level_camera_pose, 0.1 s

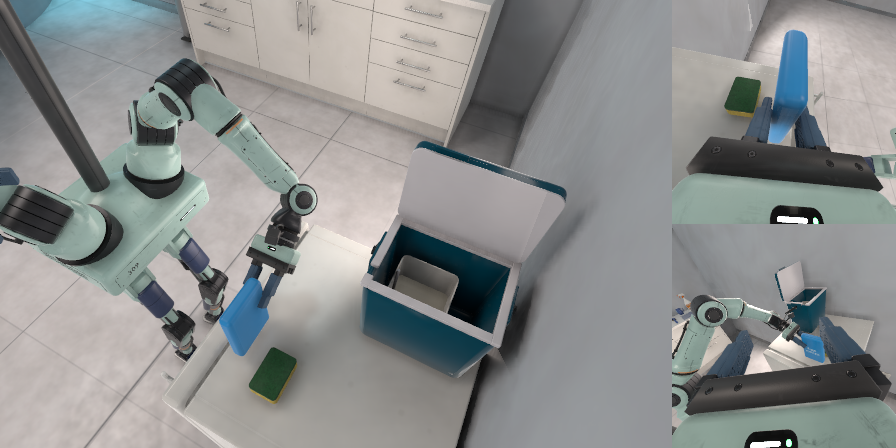R -456 431 354, 97 13 23, 22 6 -97, 94. L -147 745 377, -38 50 -77, -89 1 45, 34. Camera 877, 2 79 61, 100 -3 0
R386608339597513523522506403094 L463686344462550423411501545034

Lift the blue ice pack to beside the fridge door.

L463689345461549422411501545024
